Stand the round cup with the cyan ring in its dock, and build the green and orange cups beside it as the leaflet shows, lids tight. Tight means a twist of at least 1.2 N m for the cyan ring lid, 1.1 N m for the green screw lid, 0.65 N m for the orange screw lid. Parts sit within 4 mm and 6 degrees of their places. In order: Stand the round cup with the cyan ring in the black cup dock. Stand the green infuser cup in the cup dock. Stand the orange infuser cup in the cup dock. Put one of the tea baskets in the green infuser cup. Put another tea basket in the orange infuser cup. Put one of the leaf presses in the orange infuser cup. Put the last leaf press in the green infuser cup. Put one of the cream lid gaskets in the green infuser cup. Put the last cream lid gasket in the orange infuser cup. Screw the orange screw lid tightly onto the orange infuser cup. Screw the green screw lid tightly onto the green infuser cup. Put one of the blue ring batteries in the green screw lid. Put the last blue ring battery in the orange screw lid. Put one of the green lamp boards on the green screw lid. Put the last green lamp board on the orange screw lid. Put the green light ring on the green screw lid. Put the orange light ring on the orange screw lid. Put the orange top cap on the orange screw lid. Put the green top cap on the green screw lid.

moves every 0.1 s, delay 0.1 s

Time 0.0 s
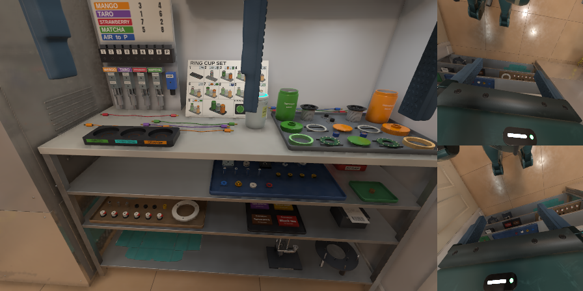C528 R524512284504600501402503517110e587494270 L456509293502600498401502516110e398486256 E509528

hold
R500498500 L500498500
R500493500e500493500 L500493500e500493500
R500487500e500486500 L500487500e500486500
R500481500e500480500 L500480500e500480500
R500476500e499478500 L500475500e501478500
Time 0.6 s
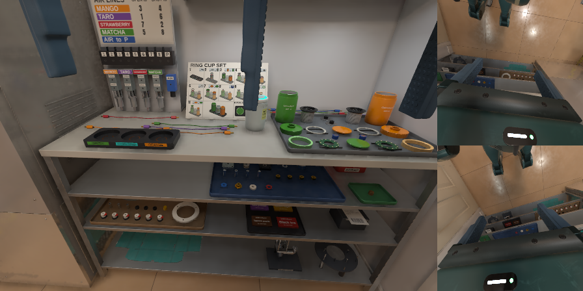C528 R524512284504600501402503517110e587494270 L456509293502600498401502516110e398487256 E509528

R500473500e498477500 L500474500e502476500
R500474500e499477500 L500475500e501477500
R500477500e500477500 L500477500e500478500
R500479500e500478500 L500479500e500478500
R500479500e500479500 L500479500e500479500
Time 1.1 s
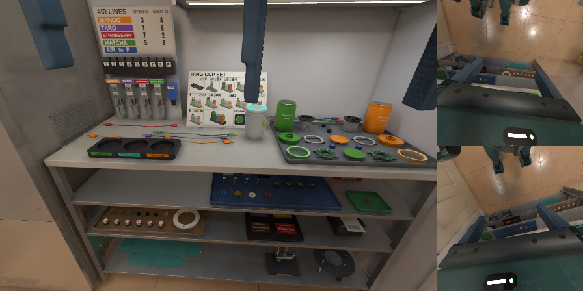C528 R524511284504600501402503517110e586494270 L456508293502600498401502516110e399487256 E509528

R500479500e500479500 L500479500e500479500
R500479500e500479500 L500479500e500479500
R500480500e501479500 L500480500e499479500
R500479500e500478500 L500479500e500479500
R500480500e501479500 L500479500e500479500
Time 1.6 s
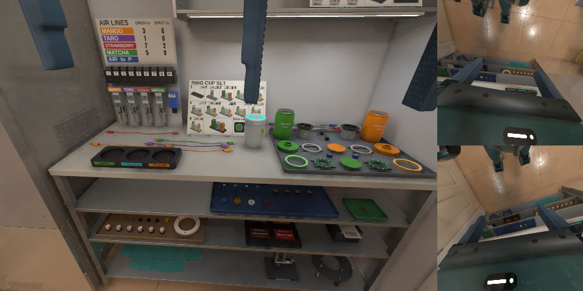C528 R524511284504600501402503517110e587493270 L456508293502600498401502516110e399486256 E509528

R500479500e500479500 L500479500e500479500
R500481500e501480500 L500481500e499480500
R500485500e503481501 L500486500e497481500
R500493500 L500493500
hold
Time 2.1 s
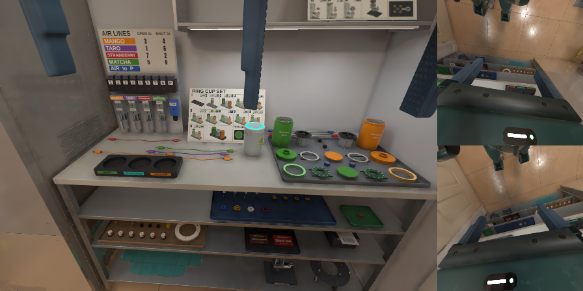C528 R524513284504600501402503517110e587494270 L456510293502600498401502516110e398486256 E509528

hold
hold
hold
hold
B502499503
B507498510
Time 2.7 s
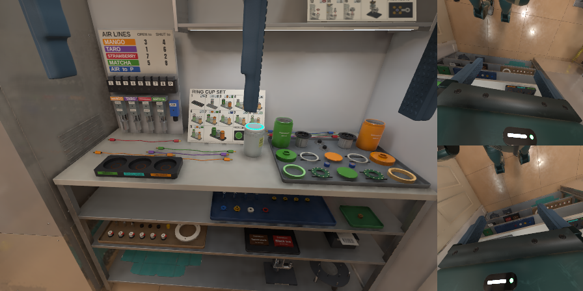C528 R524512284504600501402503517110e587494270 L456509293502600498401502516110e398486256 E509528

B515497520
B522495530
B529493540
B535492548
B541491556
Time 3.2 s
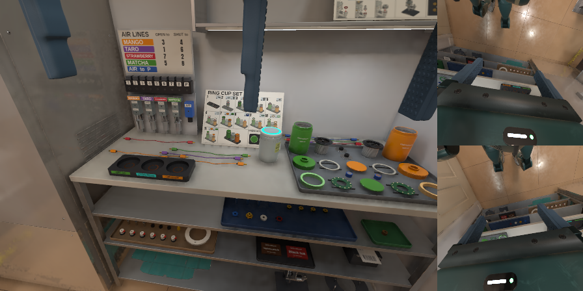C528 R524512284504600501402503517110e587494267 L456509293502600498401502516110e398486256 E509528

B546491563
B551490569
B555489575
B558489579
B560489582
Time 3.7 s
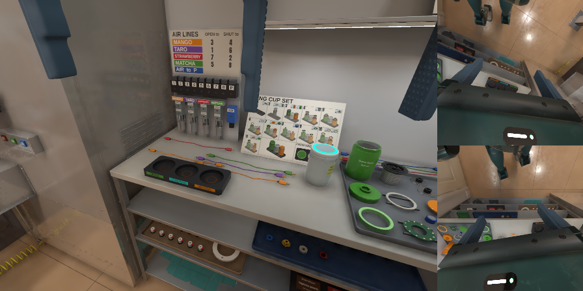C528 R524512284504600501402503517110e587493265 L456509293502600498401502516110e398486256 E509528

B562489584
B563489585
B562489584
B560489582
B558489579
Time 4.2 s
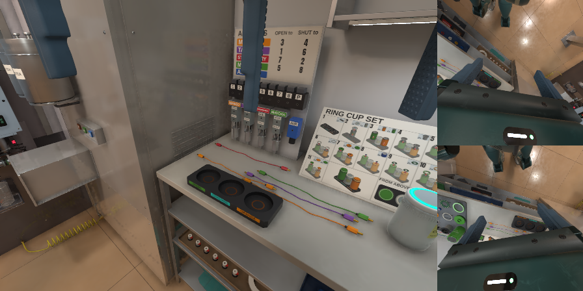C528 R524512284504600501402503517110e587493264 L456509293502600498401502516110e398486255 E509528

B555489575
B551490570
B547491565
B542491558
B536492550
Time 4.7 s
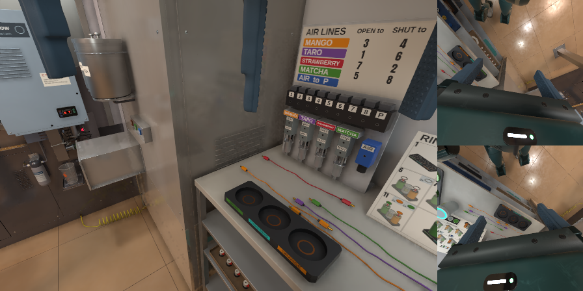C528 R524512284504600501402503517110e587493266 L456509293502600498401502516110e398486256 E509528

B530493541
B523495532
B516496522
B509498513
hold
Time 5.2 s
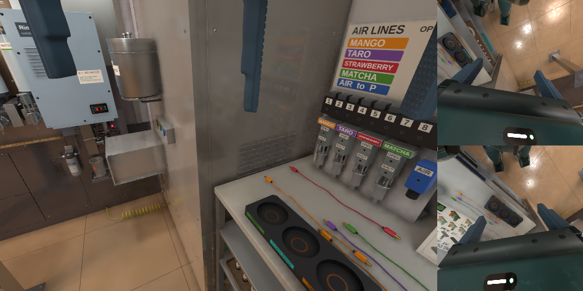C528 R524512284504600501402503517110e587493270 L456509293502600498401502516110e398486255 E509528

hold
hold
hold
hold
hold
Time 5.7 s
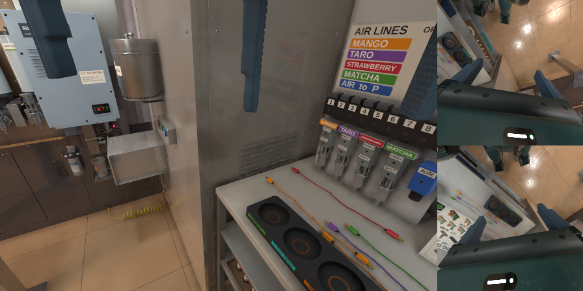C528 R524512284504600501402503517110e587493270 L456509293502600498401502516110e398486256 E509528

hold
E494502
E474508
E442518
E407529
E379538
E362544
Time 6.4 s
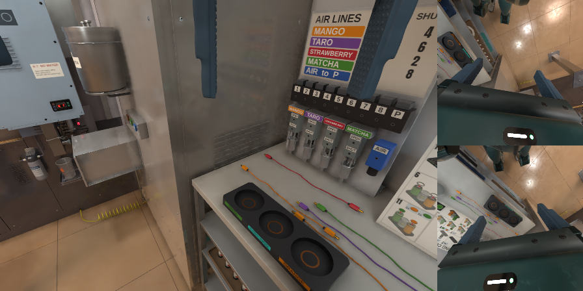C531 R512511288503600501400503499110e577492286 L444508284502600498400502498110e394485236 E498531

E360545
E373541
E399532
E435520
hold
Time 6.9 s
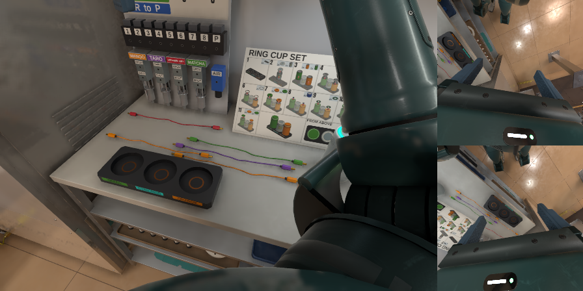C544 R468505282502600503426503433110e518486323 L419502233503600500427502432110e413479165 E457544

hold
hold
hold
hold
hold
R502509511500502500500e513500506 L491510502505496495495
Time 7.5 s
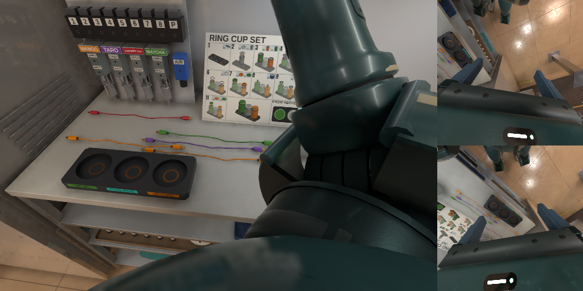C545 R464505279501600503431503428110e510486324 L419502227503600500432502427110e418478159 E452546

R504519525500506500500e528500512 L480522505510492490500
R505529539500510500500e540501515 L470535507514487484500
R506535548500513500500e540509519 L465542509517483480500
R509538553500516500500e536520524 L464545509518479478500
R511540556500518500500e533528525 L466546509518478477500
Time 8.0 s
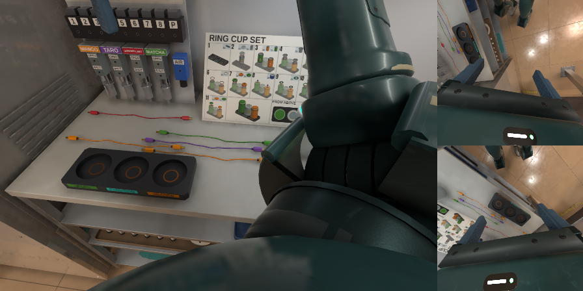C545 R466518296502600503421503439110e528490333 L406517231525594525453534418105e406498148 E452546

R513541555500520500500e532530523 L470548510517477477500
R514541554500522500500e532529519 L473549511516476476500
R517540552501524500500e532528515 L477551512515475475500
R520540551501526500500e534528511 L481553513514474473500
R525539550500528500500e536529508 L486554515513474472500
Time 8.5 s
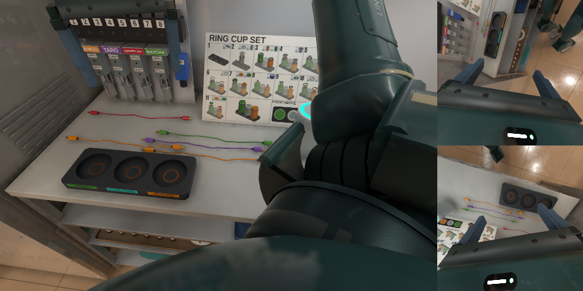C545 R474539324503600502403503475110e545505342 L391541238541565564512566426105e401531136 E452546

R530538548500529500500e538530505 L490554517512475472500
R537537545500531500500e541530501 L494553520511476471500
R542535542501531500500 L497551524511477470500
R544529534501529500500 L502545527509480471500
R545524528500527499500 L505540530508482472500e503527505
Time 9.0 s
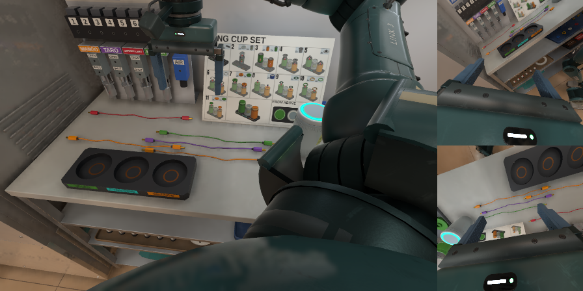C545 R489557345503600500403503523110e562518343 L387566247534531589568557454105e407552132 E452546

R550520523500527499500 L509535536508485473500e503545514
R557519520500527500500 L514531544508487473500e504557524
R563517516501527500500 L522524550506491475500
R566515512500525499500 L528517552505495478500
R566513509500522499500 L532511551504498481500
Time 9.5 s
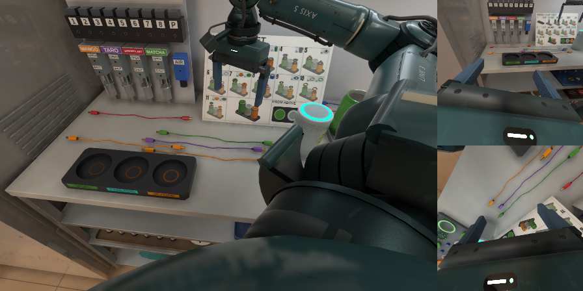C545 R516568356503600499426503567110e584536333 L393584267518505598596519481105e409574141 E452546

R565513507500520499500e532528463 L534507550503500484500
R566512506500518500500e531516459 L537505549501503488500
R569512505500516499500e532503454 L539504549500505491500
R564510504500513499500e528492456 L540504548498506495500
R556507503500509499500e520485465 L542504547497508499500
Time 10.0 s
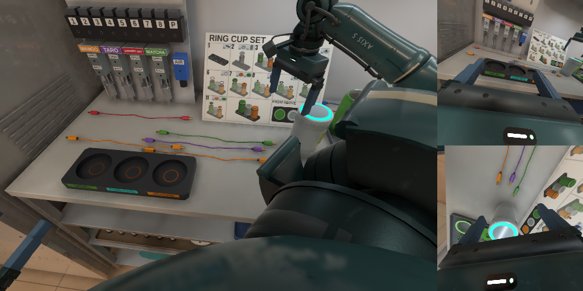C545 R551575360502600497454503589110e602548312 L412588294520495598598492480105e405589163 E452546

R542504503500505499500e514482474 L538507542495509503500
R529503503e510484481 L533512538493509507500
R516502502e505490490 L521515528492507510500
R506500501501500500500 L509516519493504511500
L501512510495502508500
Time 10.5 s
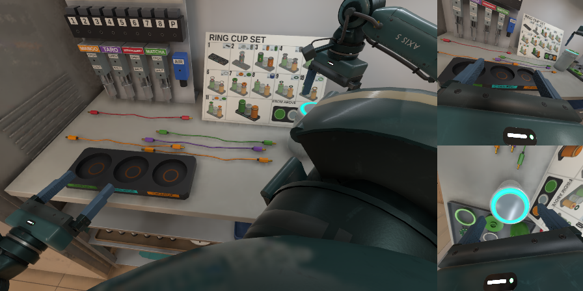C545 R571577361502600497462504593110e608541300 L432593315534505594594495466105e394581189 E452546

R499500499 L498506504497501504500
hold
hold
hold
R500502500
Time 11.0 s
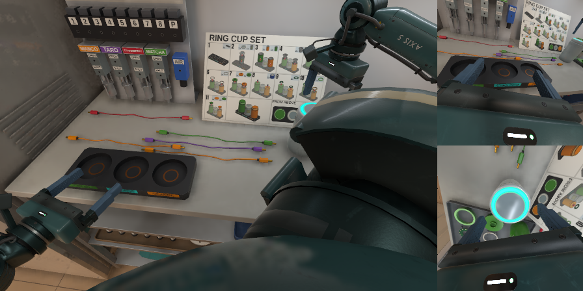C545 R571577361502600498463503593110e609541299 L432596317535512593594500465105e390575194 E452546

R497511500e501495498
R495520499e501490498
R496520499e501492498
R498515500
R500508500
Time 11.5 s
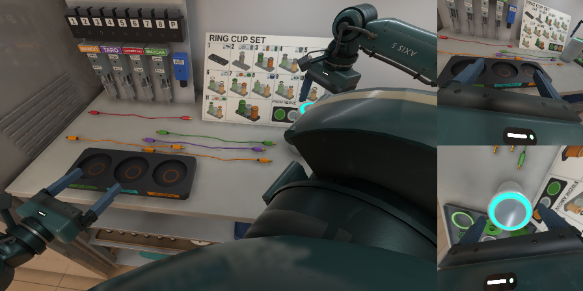C545 R569584361503600497462503593110e609538298 L432596317535512593594500465105e390575194 E452546

R500503500
hold
R500500500500500500473
R500500500
hold
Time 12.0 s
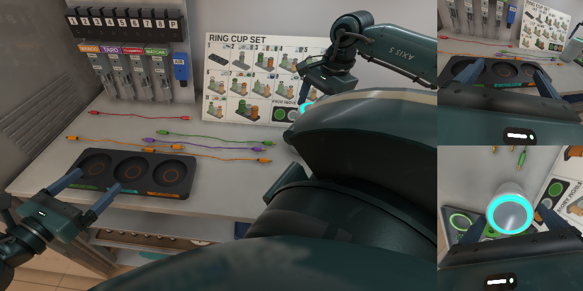C545 R569586361502600498463503593109e609538298 L432596317535512593594500465105e390575194 E452546

hold
hold
hold
R500498500
R500490500
R500480500
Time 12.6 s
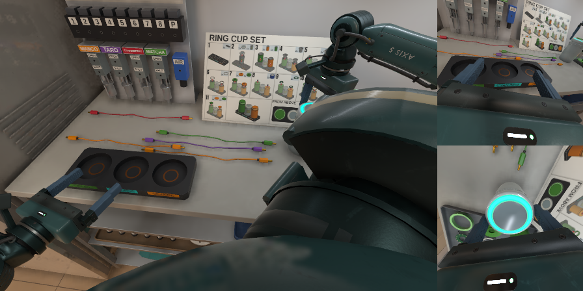C545 R569586361502600497463503593094e609538298 L432596317535512593594500465105e390575194 E452546

R500477500
R501480500
R501488500
hold
hold
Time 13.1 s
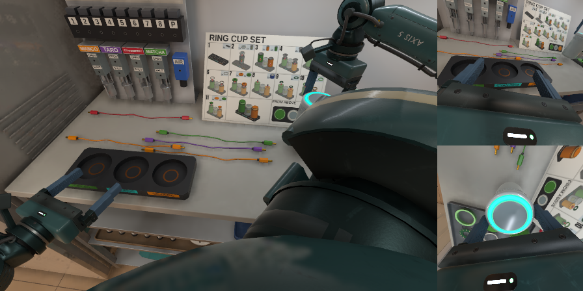C545 R570577361502600498463503593094e609537299 L432596317535512593594501465105e390575194 E452546

hold
R485498496
R469497492
R453496489
R443495487500499500500
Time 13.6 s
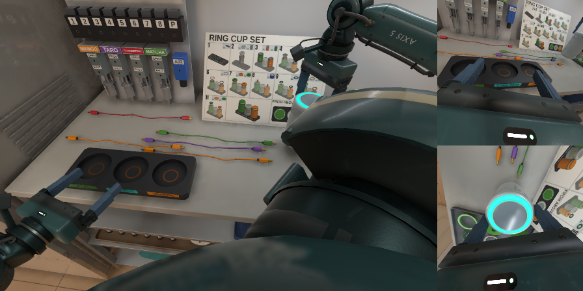C545 R561577359503600498463503593094e608537301 L432596317535512593594500465105e390575194 E452546

R436495486
R434496487
R434495487500499501500
R435495486499498501500
R436495486
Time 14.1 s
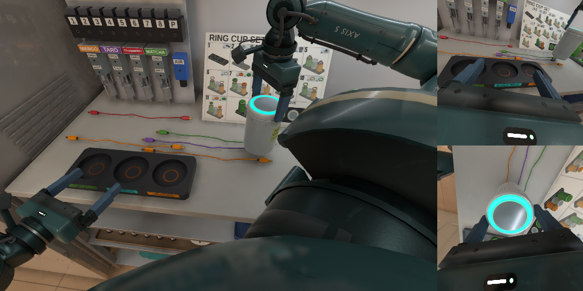C545 R528574352502600498461503592094e597536320 L432596317535512593594501465105e390575194 E452546

R437496486500499500500
R436496486
R436496486500498500500e442500535 Le500500499
R435495486500498501500
R435494485
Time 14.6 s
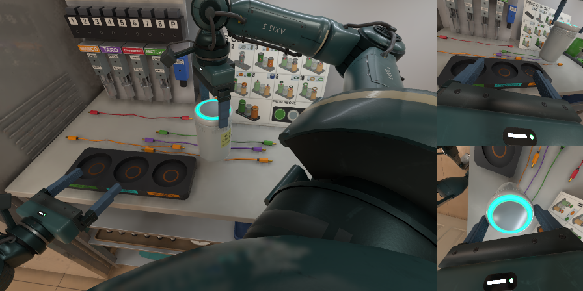C545 R494573345503600497459504591094e571538342 L432596317535512593594500465105e390575194 E452546

R434496484500499501500
R435497486
R436499487500499500500
R439502487
R445504488501499501500
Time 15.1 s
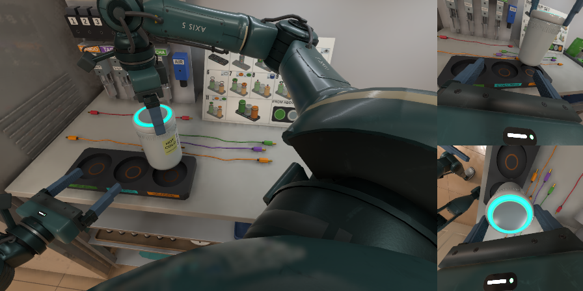C545 R460572337503600497457504590094e536537350 L432596317535512593594500465105e390575194 E452546

R453504491501499501500
R465504494e468497493
R476503497e480498495
R489501499e490498497
R497500500
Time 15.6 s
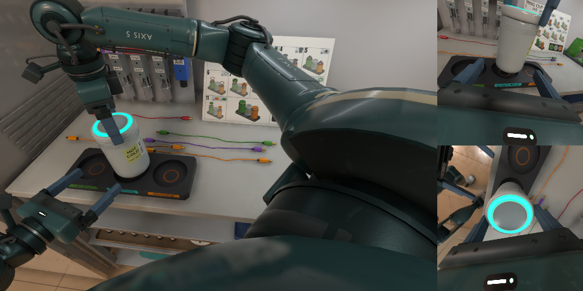C545 R441575333503600498457503590094e515537347 L432597317535512593594500465105e390576194 E452546

hold
hold
hold
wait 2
R500507500 L506503513
R499514500 L512505527
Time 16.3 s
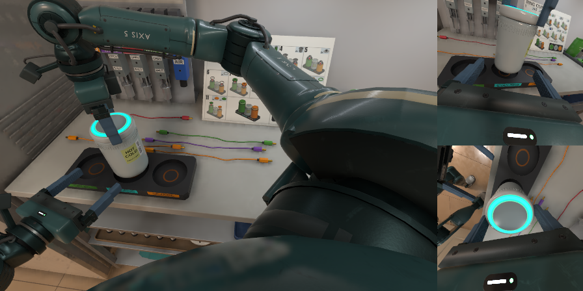C545 R441575334503600498457503590094e514536347 L432596318535512593594500465105e390575194 E452546

R499516501 L516506537
R500512500 L515506538
R501510499 L513505533
R501509499 L511504528
R502506500 L508503522
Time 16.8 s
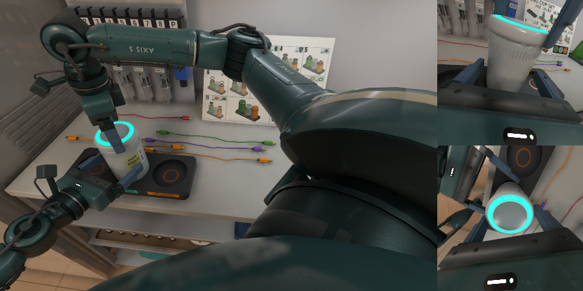C545 R440582334502600498456502590094e514540347 L439599335535512593593500464105e395578211 E452546

R501503500 L506503516
L503502508
hold
hold
hold
L500500500500500500475
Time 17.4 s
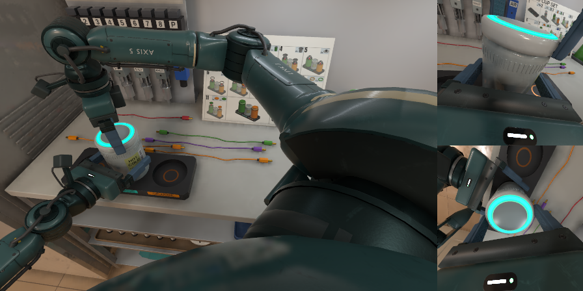C545 R440582334502600498456503590094e514540347 L442600341535512593594500465105e399579218 E452546

hold
hold
hold
L502500500
hold
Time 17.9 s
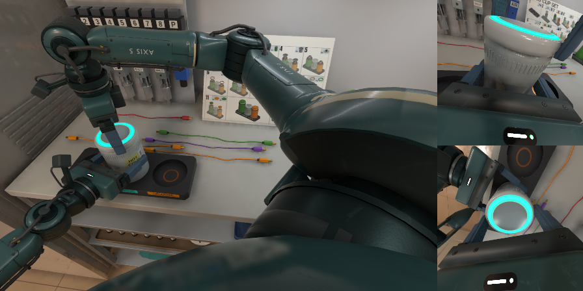C545 R440582334502600498456503590094e514540347 L441600341535512593594501465089e399579218 E452546

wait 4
R502503500499502499500
R501503500499505499500
R501502500499508499500
R501503500499511499500
R502503500499511499500
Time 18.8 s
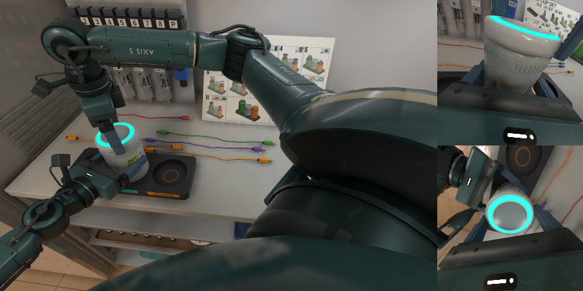C545 R440582333502600498459503591094e514540347 L441600341538512592593501462089e400580217 E452546

hold
hold
hold
R501503501499504499500
R501504501499500499514 L501500500500495500516
R501504501499500500510 L501500500500495500500
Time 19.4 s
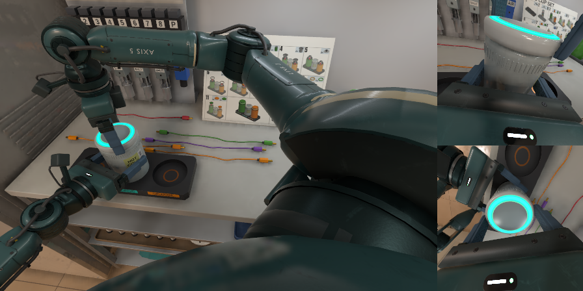C545 R440582334502600498459503591096e514540348 L442600341538512592592501462094e400581218 E452546

hold
R500500500500502500500 L499501501
R500498499 L499501498
R500488500 L495499488
R501478501 L491497476
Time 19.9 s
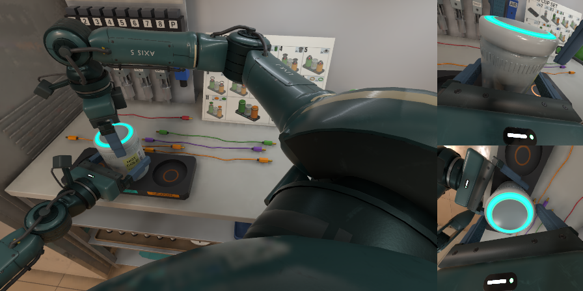C545 R440582334502600497461503592104e514540347 L441600339535512593594501465105e398579216 E452546

R508477502 L488495467
R520483505500501500500 L486494464
R538490511500502500500 L482494461500499500500
R552496515500502500504 L478494457500496500500
R561500517500503499500 L474493454499493500500
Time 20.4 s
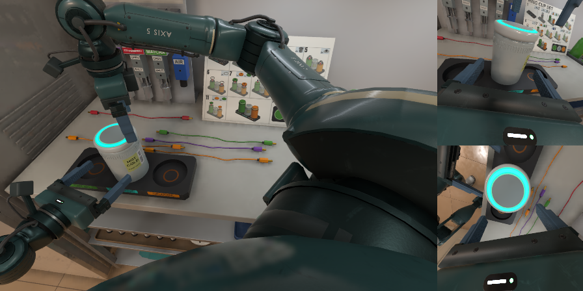C545 R452574337502600498462503593104e522537349 L433597322533512594594501466105e391576201 E452546

R562502517500503499500 L471492454499490500500
R562503518500503499500 L469491453499488500500
R562504518499503500500 L469492452499487500500
R562505517499503500500 L469491453499487500500
R563504517500503499500 L469491454499488500500
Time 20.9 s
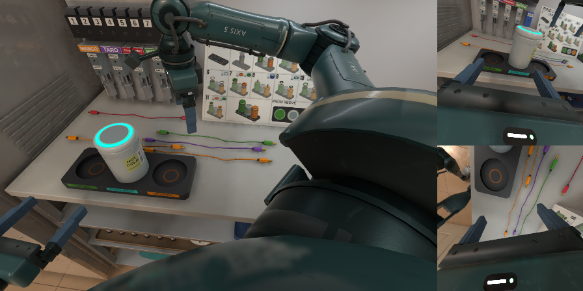C545 R484575346502600497467503594108e555538348 L417593297514514598599501486105e386565175 E452546

R562504516500503499500 L471492457499490500500
R562503515500503499500 L474493462499492500500
R564502514500503500500 L481495473500495500500
R567500514500504500500 L488498483500497500500
R566500513500504499500e543496459 L494500492
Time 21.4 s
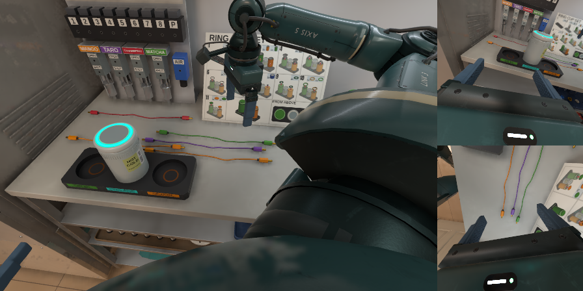C545 R517577354501600497473503596108e585537333 L404590278499516599600501500105e392557152 E452546

R564501512500504499500e536500459
R562500510500504500500
R561498509500504500500
R562497509500504499500
R563497509500504499500 L500500500
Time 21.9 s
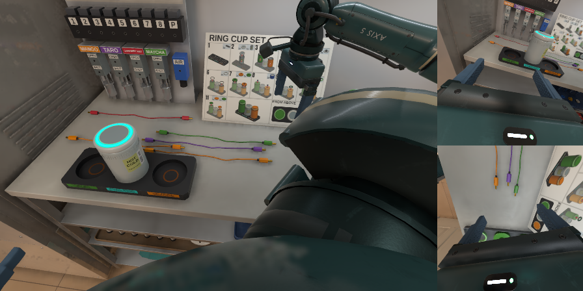C545 R550576359501600497480503598108e603536311 L403590277499516599600501501105e393556150 E452546

R564497510500504499500e513500471
R563498512500503500500e508495479
R561500515500503500500e505488484
R561501519e502490492
R560502523500502499500e498496505
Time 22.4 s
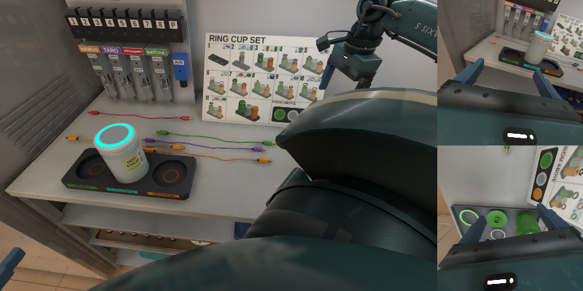C545 R583575365501600497486503599108e609533297 L403590277499516599600501501105e393556150 E452546

R558503527500502499500e495500514
R550504527e493502518
R539505525
R527504520
R517504514
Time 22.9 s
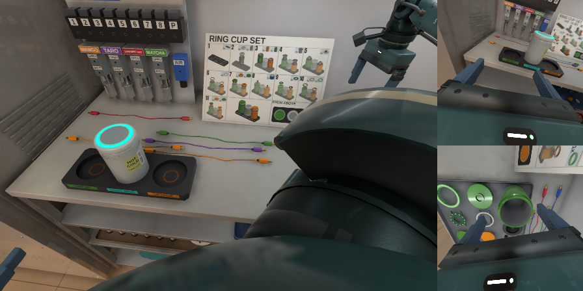C545 R609578378501600496488504599108e607533304 L403590277499516599600501501105e393557150 E452546

R507502508
hold
hold
hold
hold
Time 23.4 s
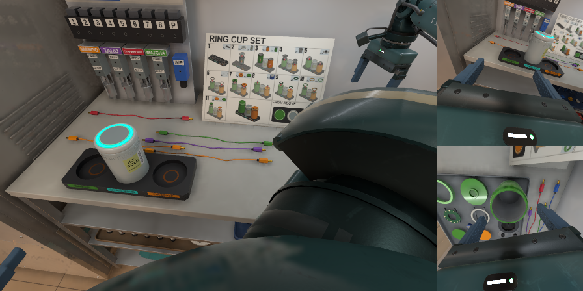C545 R612578380502600497487503599108e605533308 L403590277499516599600501501105e393557150 E452546

R500500500500501500500
hold
hold
R498510499
R496520498
R496526498
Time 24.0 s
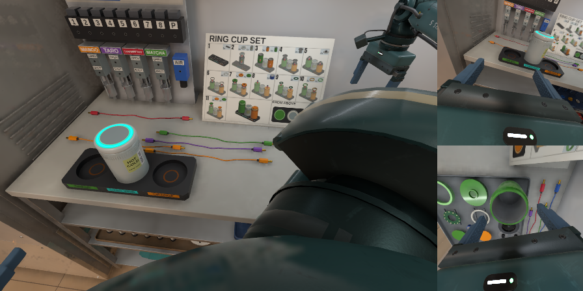C545 R612581380502600497488504599108e605533307 L403590277499516599600501501105e393557150 E452546

R498526499
R500522500
R501516500
R501508500
R500503500
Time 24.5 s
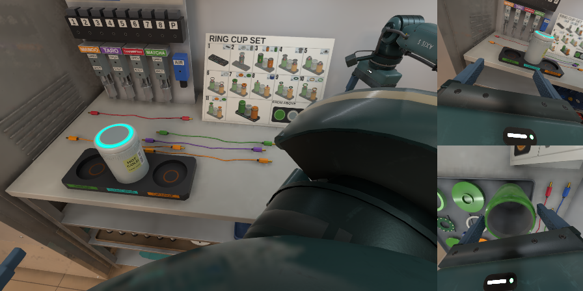C545 R611592380501600497488504599108e606535306 L403590277499516599600501501105e393557150 E452546

hold
R500500500500500500475
hold
hold
hold
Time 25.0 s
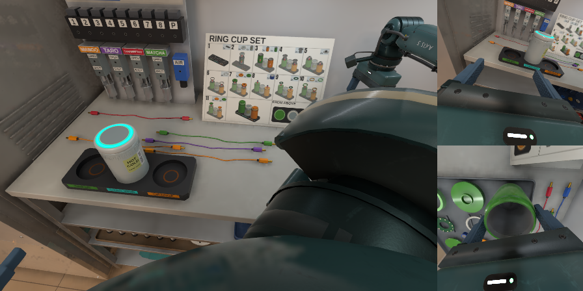C545 R611592380501600497488503599093e606535306 L403590277499516599600501501105e393557150 E452546

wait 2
R500498500
R500489500e500501501
R500479501
R499476500
R499479500
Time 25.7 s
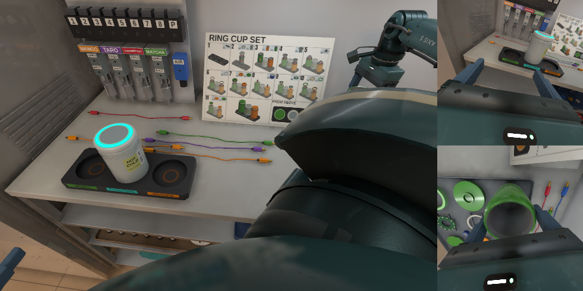C545 R611588380501600497488504599092e605534306 L403590277499516599600501501105e393556150 E452546

R500488500
hold
hold
R494498486
R487496472e512499472
